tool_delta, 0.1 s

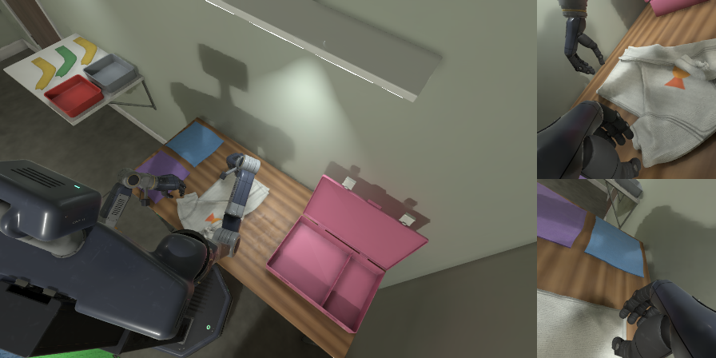R -103 1063 639, -2 100 3, -52 -3 85, 26, tips 15 26 125, 21 67 126, 4 67 125, -12 68 121, -27 70 110. L -353 1080 516, 3 100 1, -92 3 -39, 26, tips 15 -26 124, 21 -67 125, 4 -67 125, -13 -68 121, -28 -70 109. Base. Camera 1161, 5 87 49, 100 -6 0

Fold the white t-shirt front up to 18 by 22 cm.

R493530517500501488499t500500500m500500500r500500500l500500500 L502499509500500501499t500500500i500500500m500500500r500500500l500500500 B500500500
